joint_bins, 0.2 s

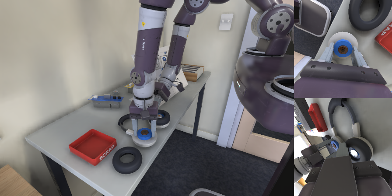R joints -5 39 56 76 100 44 -77, 432 -5 64, 18 70 -69, -17 -67 -72, 0. L joints -13 45 30 93 0 12 -61, 417 105 41, 0 0 -100, 96 28 0, 55. Torso joints 781. Base. Camera 224 519 412, 36 -82 -45, -92 -39 -1

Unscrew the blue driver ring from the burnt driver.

128 128 128 128 128 128 128 0 128 127 129 129 128 127 215 123 128 128 128 128
